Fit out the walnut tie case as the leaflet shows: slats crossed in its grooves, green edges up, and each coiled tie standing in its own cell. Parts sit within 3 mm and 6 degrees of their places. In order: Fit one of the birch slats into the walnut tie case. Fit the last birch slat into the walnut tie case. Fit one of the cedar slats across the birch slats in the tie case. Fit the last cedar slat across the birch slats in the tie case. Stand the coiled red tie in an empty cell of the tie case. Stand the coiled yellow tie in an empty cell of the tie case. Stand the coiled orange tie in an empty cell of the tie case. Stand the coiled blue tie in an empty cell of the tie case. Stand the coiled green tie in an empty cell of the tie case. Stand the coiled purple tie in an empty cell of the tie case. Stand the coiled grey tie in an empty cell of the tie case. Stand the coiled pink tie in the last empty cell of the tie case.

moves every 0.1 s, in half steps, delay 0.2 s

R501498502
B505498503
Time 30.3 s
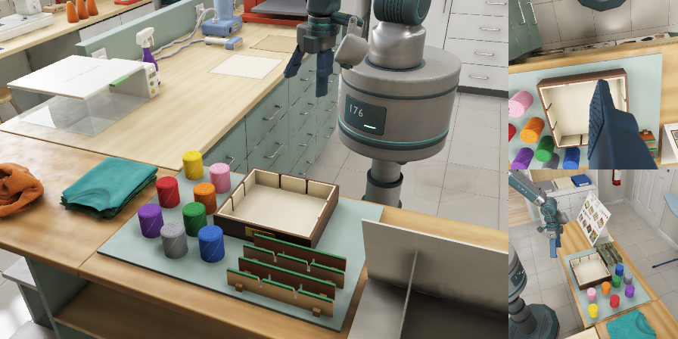C532 R534611504500600500565500424090e578480557

B516492509
B531485516
B541480522
B544479524
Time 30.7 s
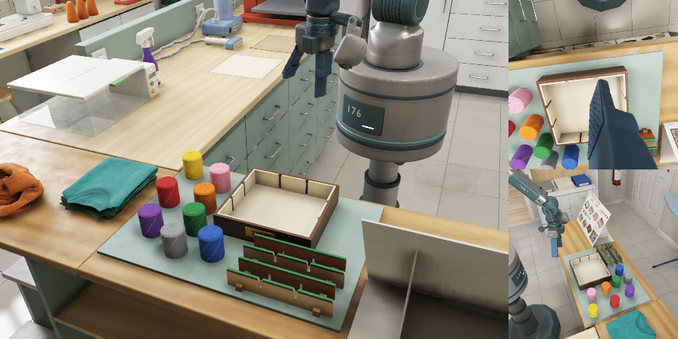C532 R530611501500600500567500426090e572481554

B539481522
B528486515
B513494507
hold
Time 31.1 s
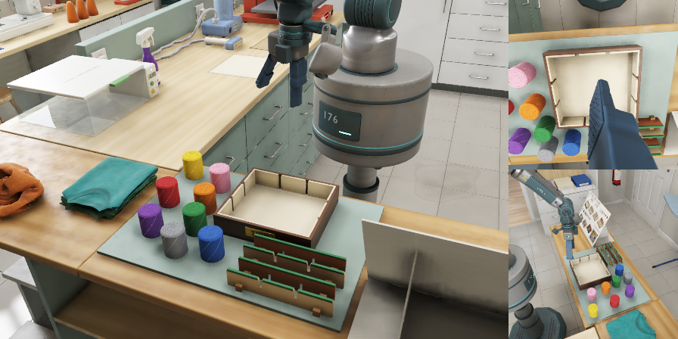C532 R516612491500600500572500430090e557480548

hold
hold
hold
hold
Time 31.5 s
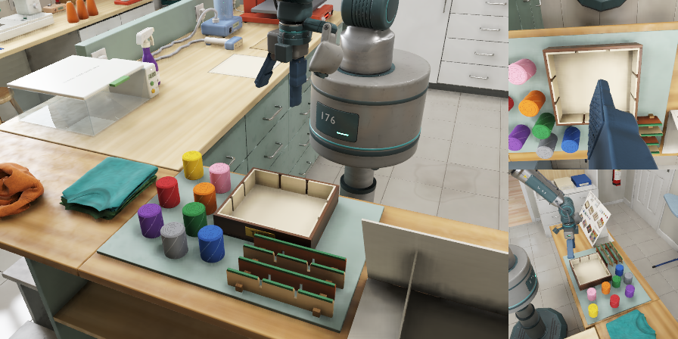C532 R518611491500600500572500430090e556480547

hold
hold
R501504488500492500460
R497514470500480500460
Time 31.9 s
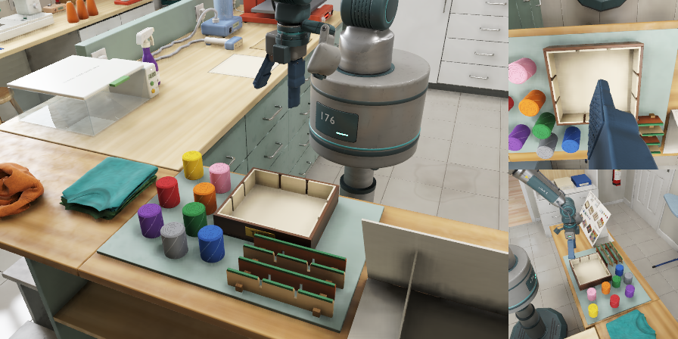C532 R517611491500600500572500430090e556480547

R494526443500462500460
R493534420500448500500
R493542405500440500500
R491544403498436500500
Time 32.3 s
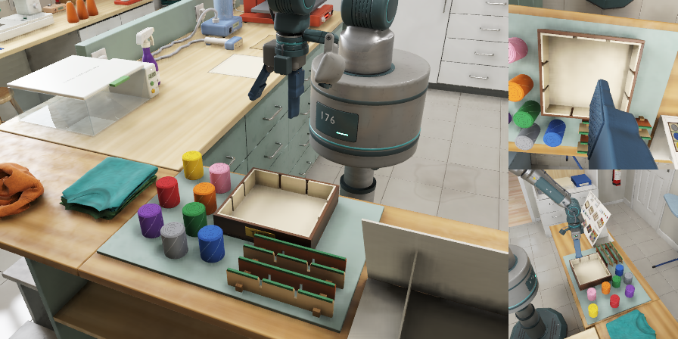C532 R516617480500600501587500451090e552485536

R489544403496434499460
R489542404496434501463
R489544404498436501500
R489544404498436500500
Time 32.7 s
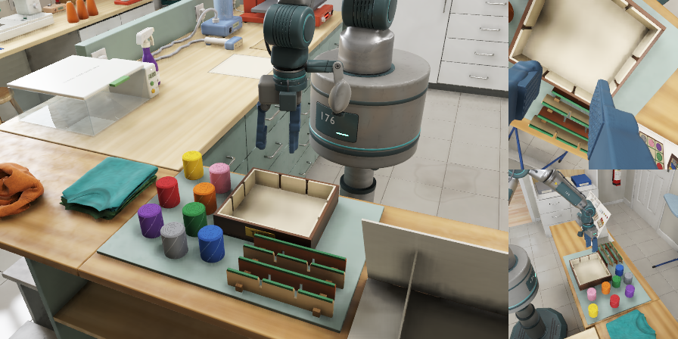C532 R513627458500600501600500497044e546496519

R485544403498434500500
R485542403498434500500
R487542404496436501500
R488544406496436501500
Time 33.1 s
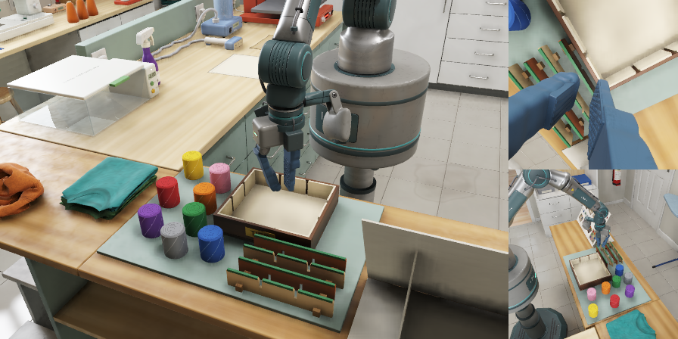C532 R510637437501600502590499544016e542512503

R490548407498436500500
R492550407498438500500
R493552422498448501500
R494550443496460501500
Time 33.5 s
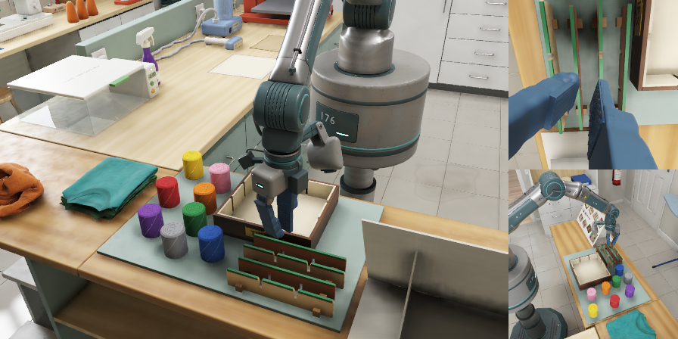C532 R508647417501600502560498580016e539532490

R496538468496476501500
R495524486498488501500
R499510498
R500502502498500500500
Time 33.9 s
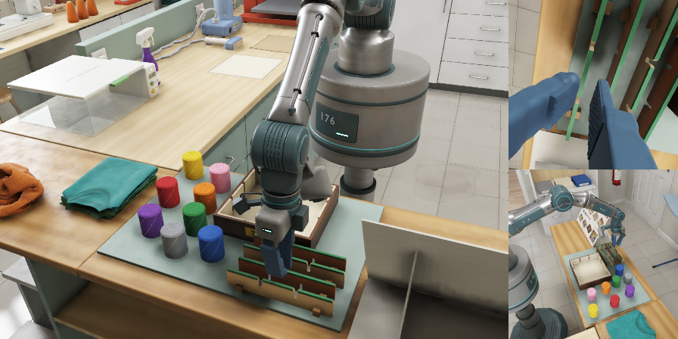C532 R507657408500600501542499591016e539545485

hold
hold
hold
hold
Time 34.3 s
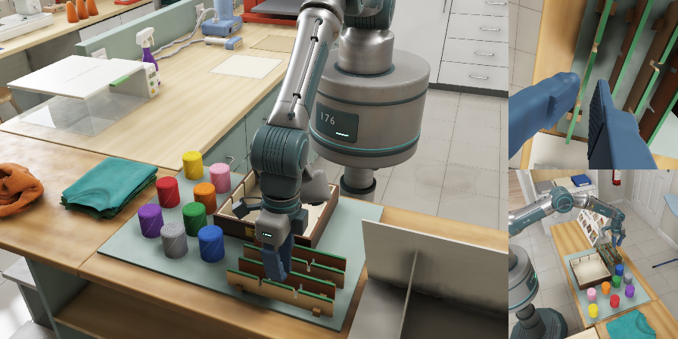C532 R506657408500600500542500591016e538546485

R501494504
hold
R499494504
hold
R499496504
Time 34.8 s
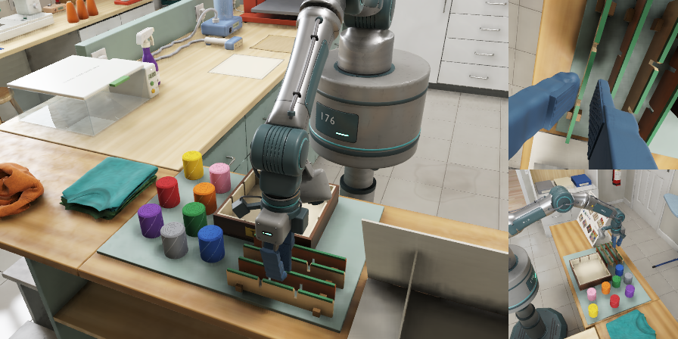C532 R506657408500600500542500591016e538545485

hold
R499504504
R497518503
R495538503
R495554503
R498556501
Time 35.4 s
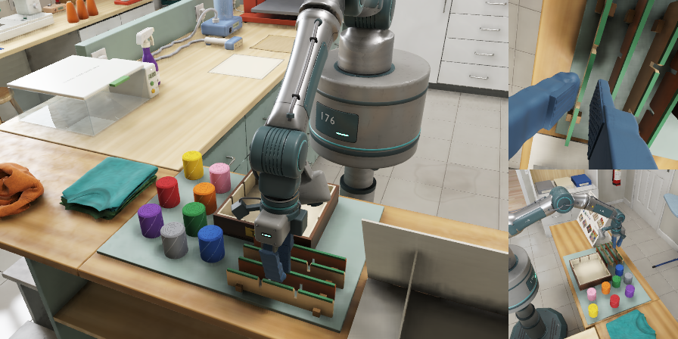C532 R506660408500600500542500591016e538548484

R498542500
R498524500
R498508500
hold
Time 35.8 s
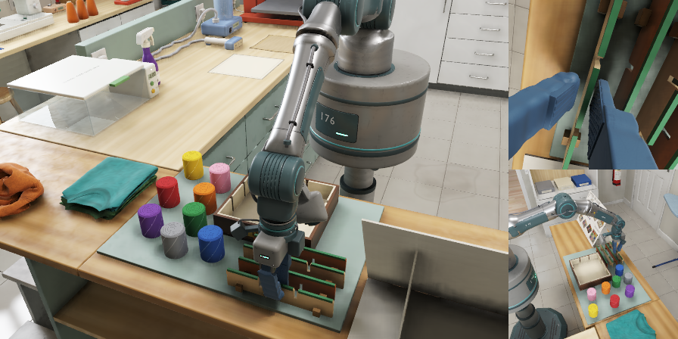C532 R505671407500600501542499591016e537556482

hold
R501496504500500500484
hold
hold
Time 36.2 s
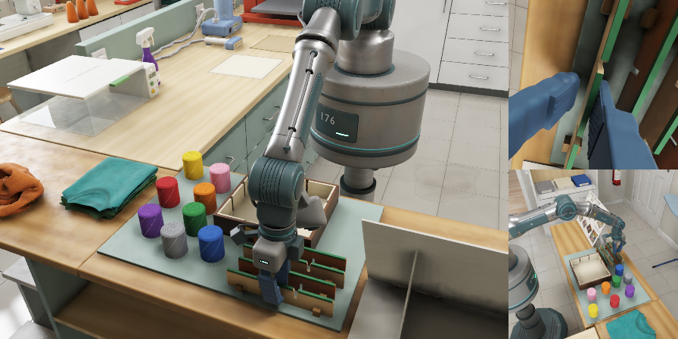C532 R505671407500600500542499591016e537557482

hold
hold
hold
R501484504
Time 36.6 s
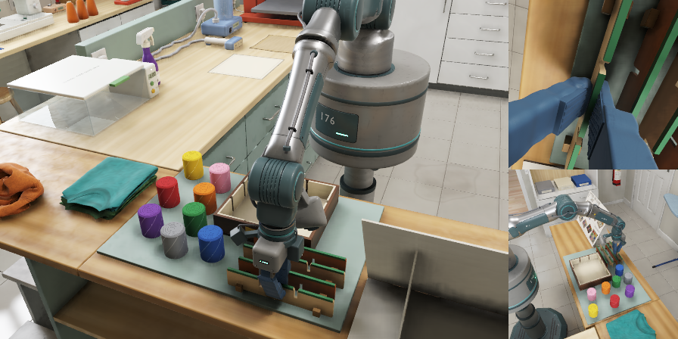C532 R505671407500600500542500591004e537557482

R501470504
R500454506
R501446511
R503440530
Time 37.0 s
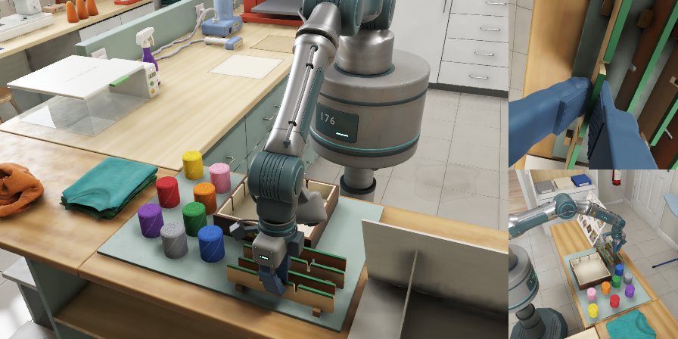C532 R505667407500600500542500591004e537553483

R505442555
R505452581
R506468600
R506486609
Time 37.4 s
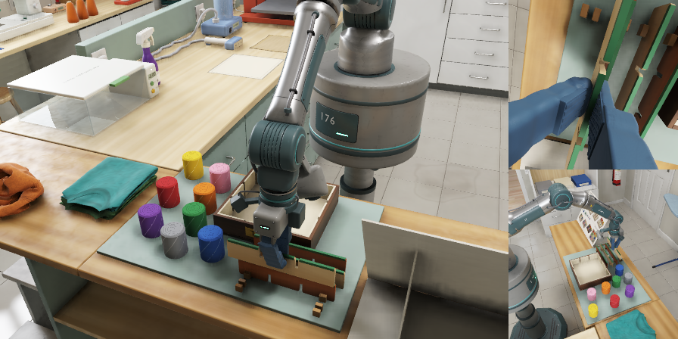C532 R506656417500600500542500591004e538535489

R506496609
R507500607
R508498607
R510498610
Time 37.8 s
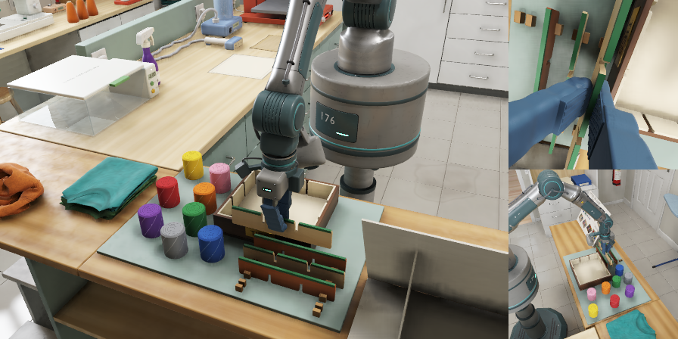C532 R507654440500600500542500591004e537520499

R509498612
R508502609
R507504603
R509504589
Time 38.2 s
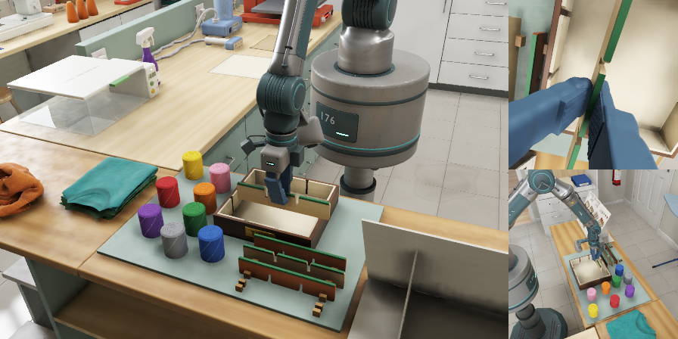C532 R510655463500600500542500591004e536510508

R507502572
R506504549
R505504530
R502502515
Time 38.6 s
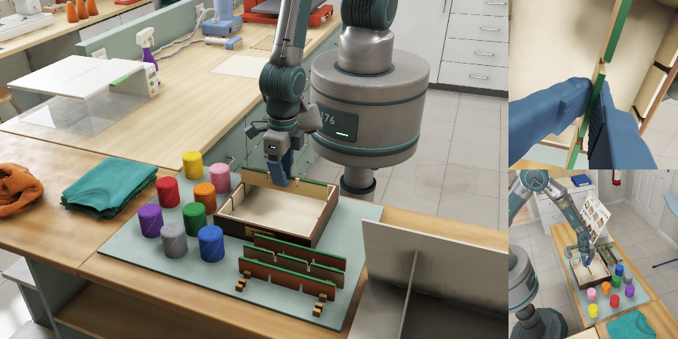C532 R511656478500600500542500591004e535506513

R500500506
hold
hold
hold
hold
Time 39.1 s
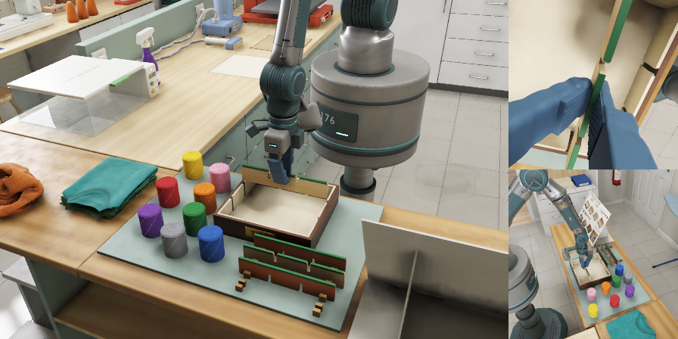C532 R511657479500600500542499591004e534506513

hold
R502498500
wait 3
R501504502
R501512502
R501522502
R501528502
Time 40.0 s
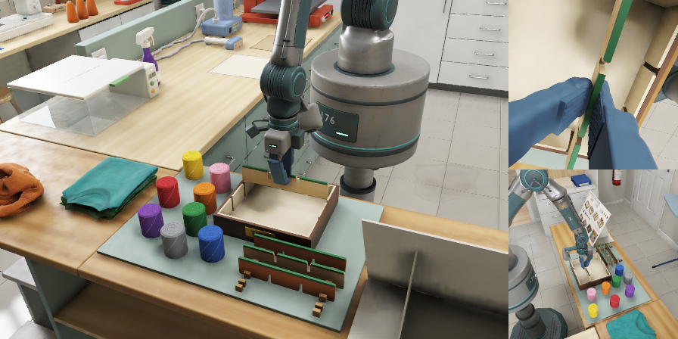C532 R512658479500600501542499591004e534507512

R503538505
R503546505500500500500
R503540505
R502524507
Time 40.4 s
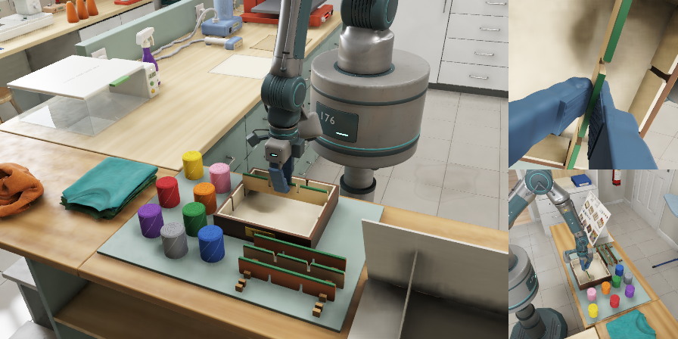C532 R512665479500600500541500591004e531513508

R502510507
hold
hold
R502502507500500500514
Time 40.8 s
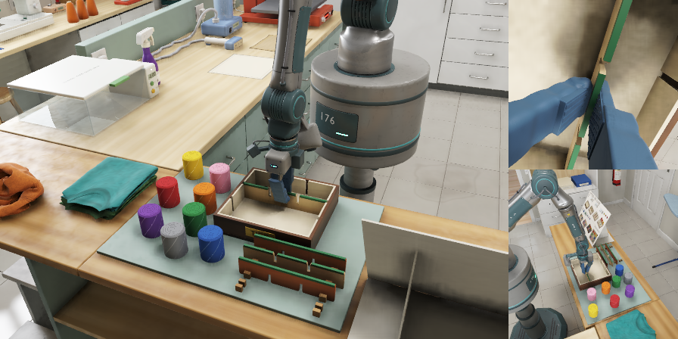C532 R512670479500600500541500591004e530516507

R502502507500500500506
hold
hold
hold
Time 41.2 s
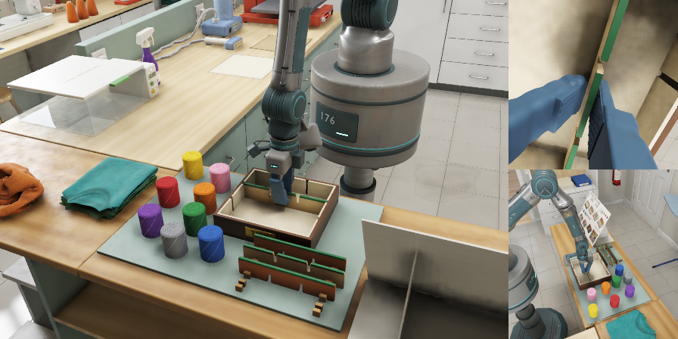C532 R512670480500600500541500591012e530516507

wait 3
R499482504
R499464504
R500446502
R501438496
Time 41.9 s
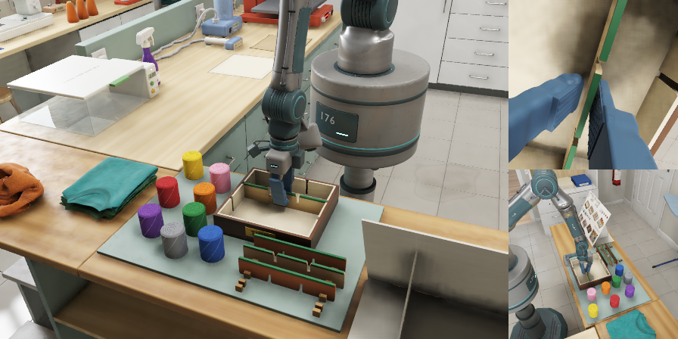C532 R512668480500600500541500591012e531513508

R502448467
R504468435
R508486409
R510494395
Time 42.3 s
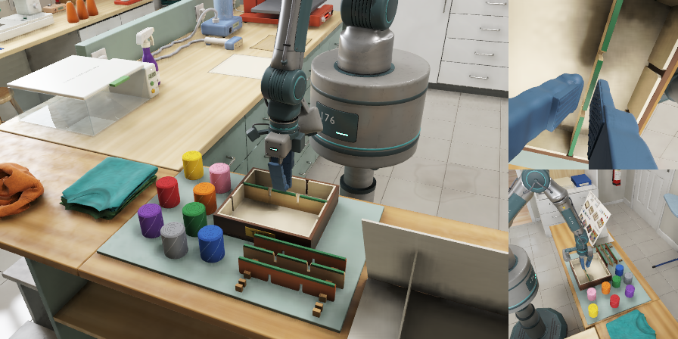C532 R512657475500600500541500591012e536508511

R508496393
R504496392
R504496394
R505498396
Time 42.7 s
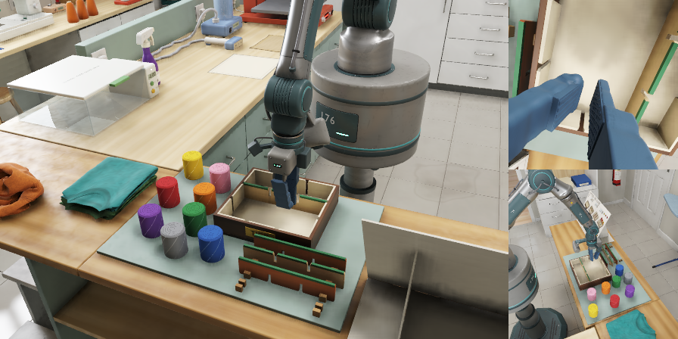C532 R513656453500600501541499591012e539516501

R504498410
R502498426
R498500450
R499500471
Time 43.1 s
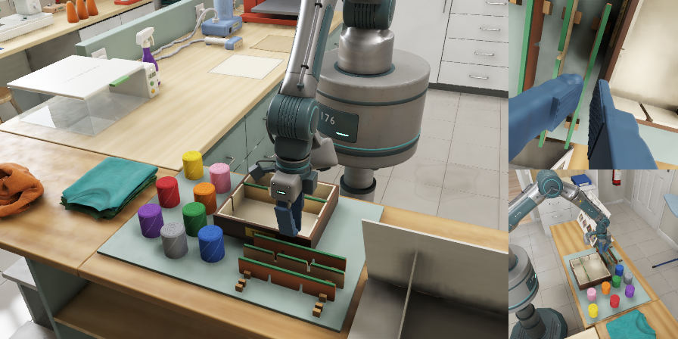C532 R514656431500600501541499591012e541526493

R499500487
hold
hold
hold
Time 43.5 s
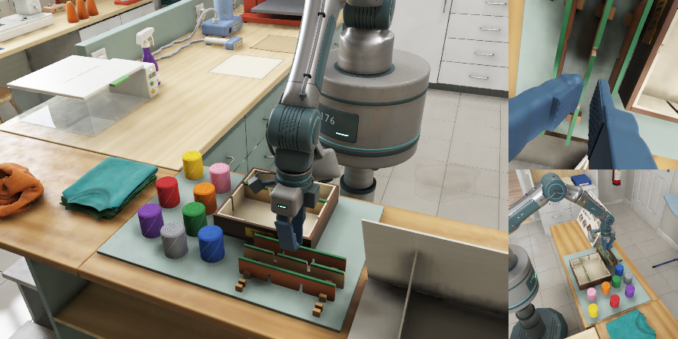C532 R513657425500600500541500591012e541529491

hold
R501512502
R501530502
R500550500
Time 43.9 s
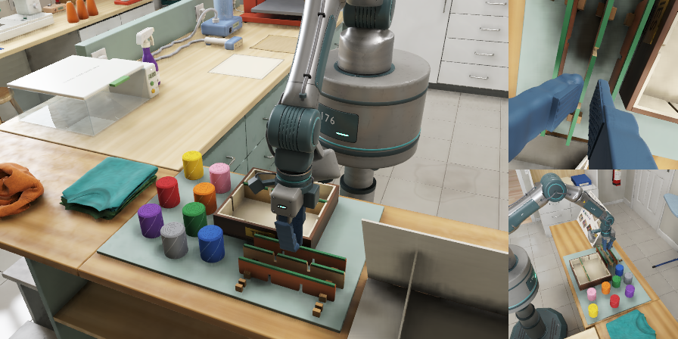C532 R513658425500600500541500591012e541529491

R499556498
R498550500
R498532501
R500512502
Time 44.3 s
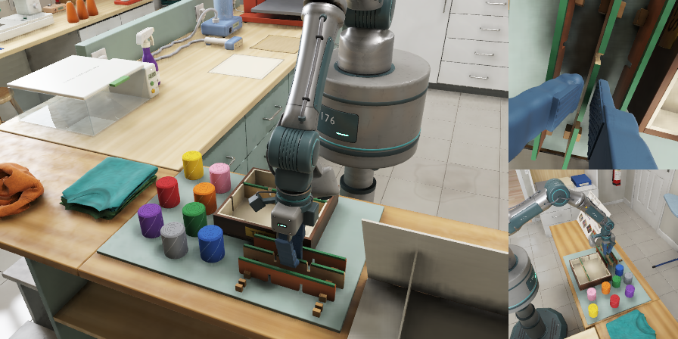C532 R513669424500600501541499591012e539538487

R501502502
R500498502
R500498502500500500488
hold
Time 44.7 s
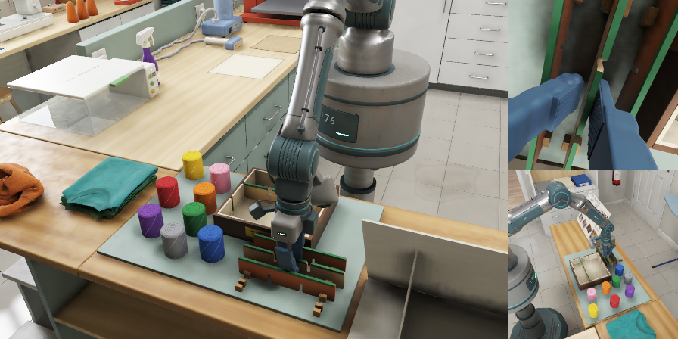C532 R513671424500600500541500591012e539539487

hold
hold
hold
hold
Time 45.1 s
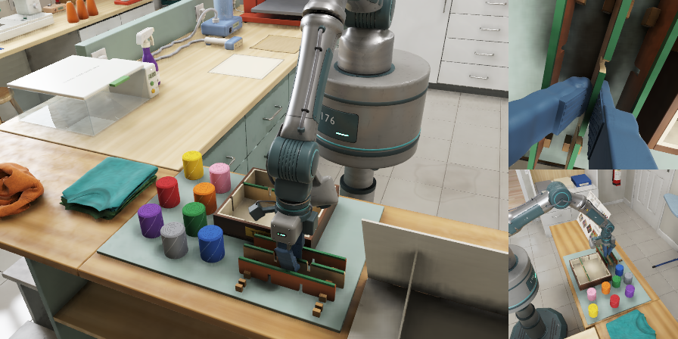C532 R513672424500600500541500591004e539539487

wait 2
R501484504
R501468504
R500452506
R499442512
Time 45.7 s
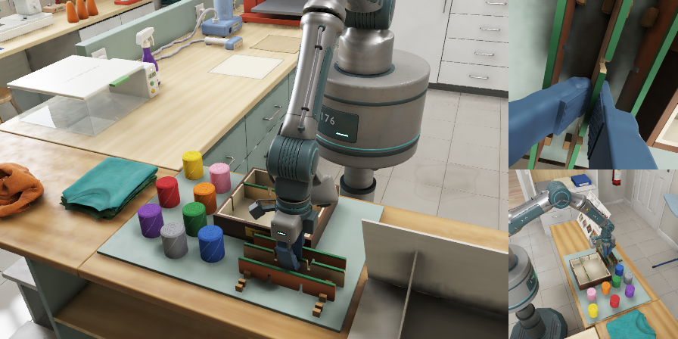C532 R513669424500600500541500591004e539537488

R492432533
R485432562
R478452587
R475478601
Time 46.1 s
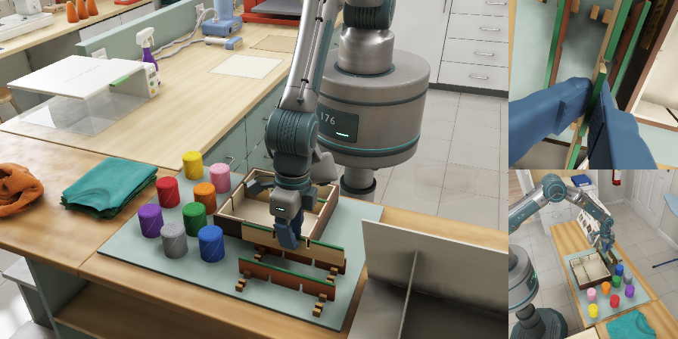C532 R512656431500600500541500591004e540525494

R476494605
R478500606
R483504595
R487506577
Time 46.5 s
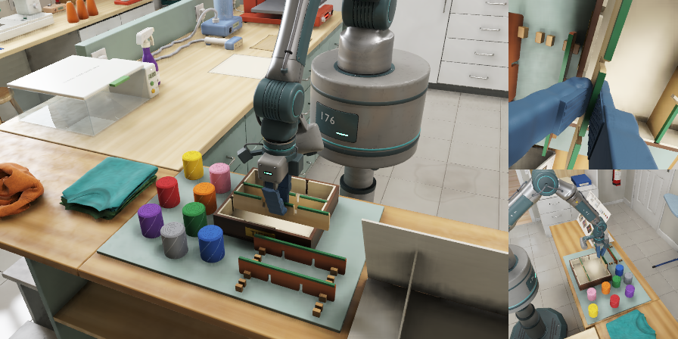C532 R507654452500600499541500591004e536514504

R492510548
R496512524
R498508510
hold
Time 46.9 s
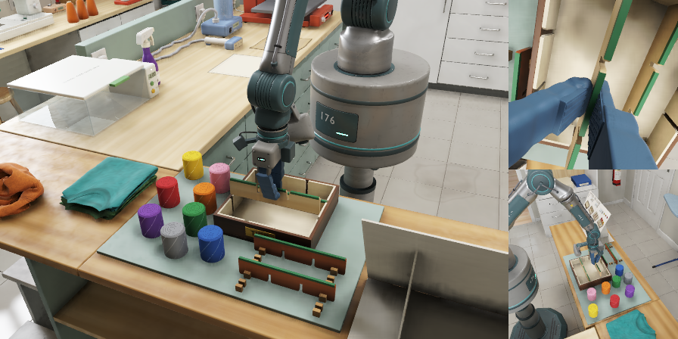C532 R505656464500600500541500591004e533512508

hold
R501498502
hold
R501504502
R503512503
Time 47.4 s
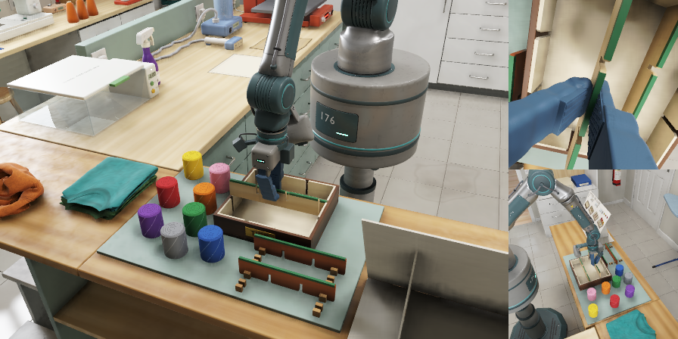C532 R505657464500600500541500591004e533512508

R503522503
R501528502
R501538504
R501544504
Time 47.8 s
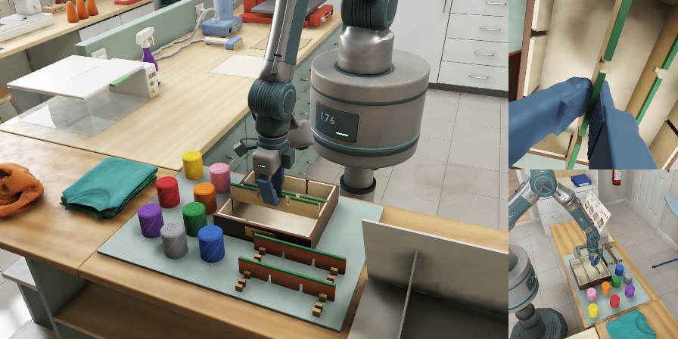C532 R505661464500600500541500591004e532515506

R501538504
R501524504
R501510504
hold
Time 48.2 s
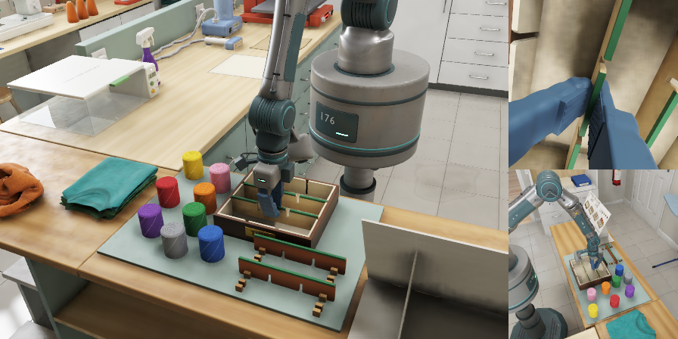C532 R505669464500600500541500591004e530521502

hold
R501498504
R503494505
R504494509
R507494514
R508496518
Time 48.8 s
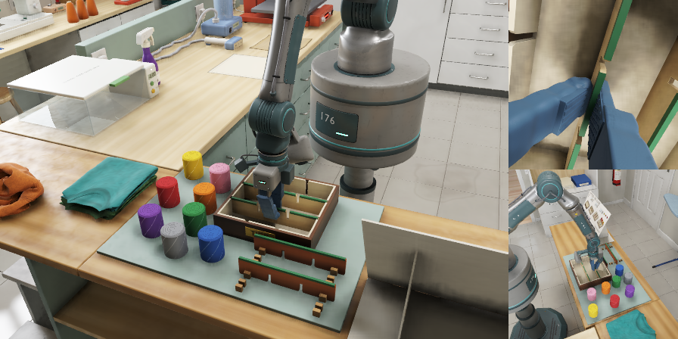C532 R505669464500600500541500591004e530521503

R508496518
R503500511
R501502502
R500502500
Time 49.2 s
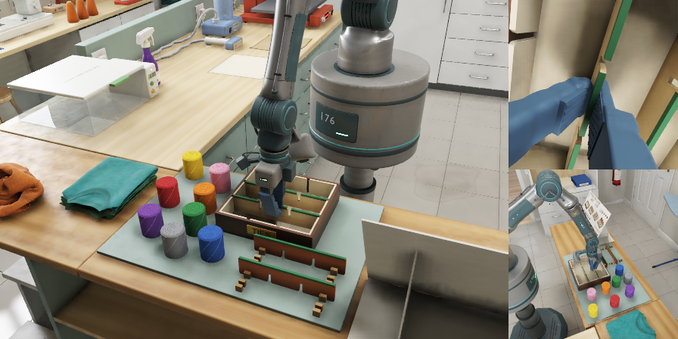C532 R506669466500600500541500591004e530520503

hold
hold
R500500502500500500514
R500500502500500500506
hold
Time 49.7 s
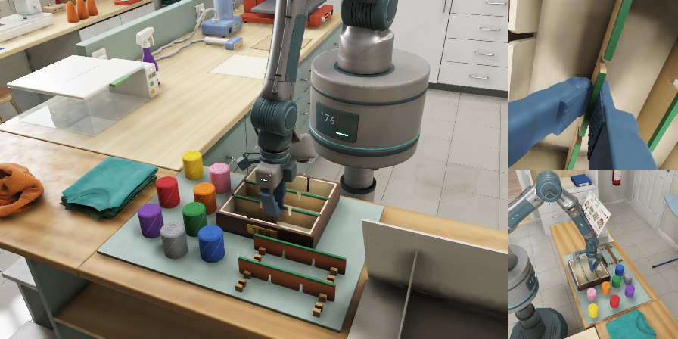C532 R506670466500600500541500591004e530520503

hold
hold
hold
hold
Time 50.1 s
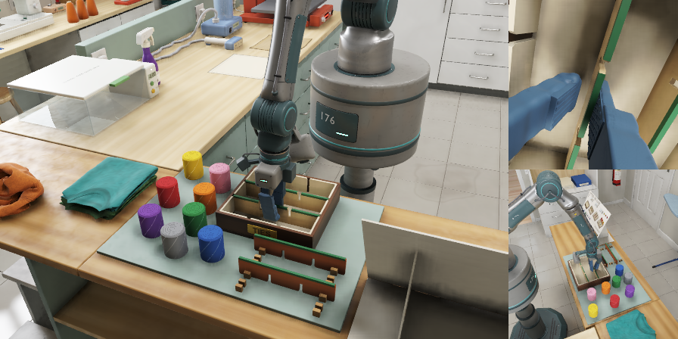C532 R506670466500600501541499591012e530521503

hold
R501484504
R502468507500500500504
R502450507
R502440500
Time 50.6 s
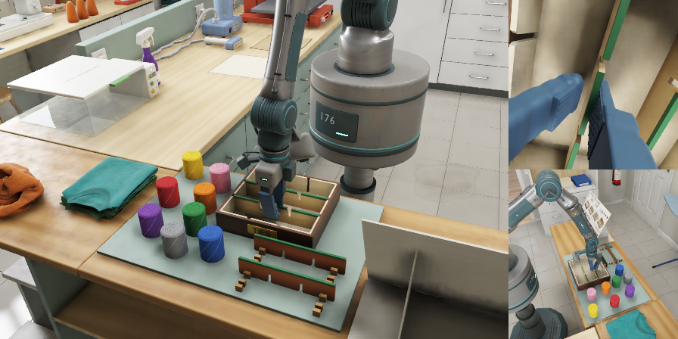C532 R506667466500600501541499591012e530518504

R502448476
R505466448
R506484419
R508492403
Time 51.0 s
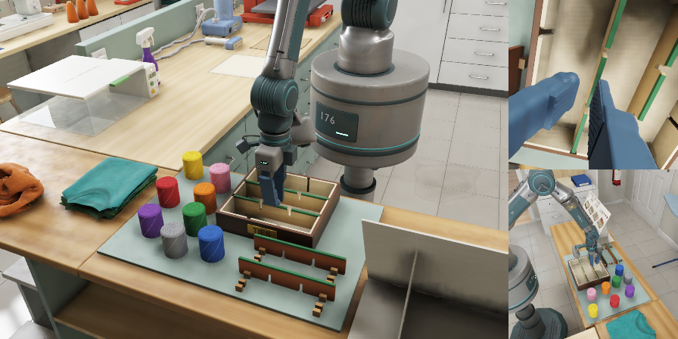C532 R506657461500600501542499591016e534513506

R509496397
R509498397
R509498399
R506496402
